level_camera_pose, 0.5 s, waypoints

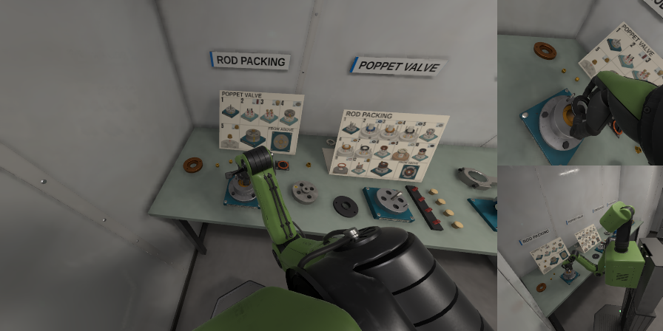R -23 524 404, 1 100 0, -31 0 95, 27, tips 16 19 107, 16 77 108, 6 45 63, -10 43 56. Base. Head -26 49. Camera 641, 0 75 66, 100 0 0
R494631351501600500469500595027t500500500i500500500m500500500r500500500 B500500500 E500500

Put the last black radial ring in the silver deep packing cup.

R495631351501600500469500595012t500519493i503480493
